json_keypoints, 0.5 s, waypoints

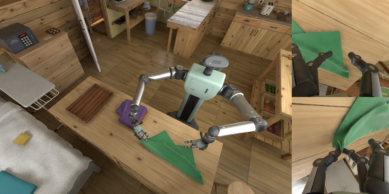R 713 -289 81, 33 50 -80, -18 87 47, 0, tips 0 -6 145, 23 78 145, 0 11 147, -23 88 141. L 545 188 115, 5 -5 -100, -32 94 -7, 41, tips 0 30 145, 23 -103 129, 0 -29 147, -23 -103 129. Base. Camera 1088 -38 1312, -53 -29 -80, -50 87 2
{"right": {"points": [673.4, -348.4, 177.4, 715.0, -297.3, 76.6, 711.5, -279.9, 85.9], "thumb": [0.0, -6.3, 145.0], "index": [23.0, 77.7, 144.6], "middle": [0.0, 11.4, 147.1], "ring": [-23.0, 88.0, 140.7]}, "left": {"points": [539.1, 195.0, 234.6, 534.9, 217.3, 112.9, 554.7, 159.6, 117.0], "thumb": [0.0, 30.2, 145.0], "index": [23.0, -102.6, 129.2], "middle": [0.0, -28.7, 146.7], "ring": [-23.0, -102.9, 128.7]}, "base": [0.0, 0.0, 0.000]}

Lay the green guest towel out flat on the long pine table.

{"right": {"points": [673.5, -348.2, 177.3, 715.0, -297.2, 76.5, 711.5, -279.8, 85.8], "thumb": [0.0, 15.8, 132.5], "index": [23.0, 77.8, 144.5], "middle": [0.0, -22.6, 127.0], "ring": [-23.0, 88.2, 140.9]}, "left": {"points": [531.1, 164.3, 212.2, 518.2, 187.5, 91.2, 549.1, 134.2, 93.4], "thumb": [0.0, 30.6, 145.1], "index": [23.0, -102.7, 129.4], "middle": [0.0, -29.0, 146.8], "ring": [-23.0, -103.0, 128.6]}, "base": [-0.1, -0.2, 0.000]}
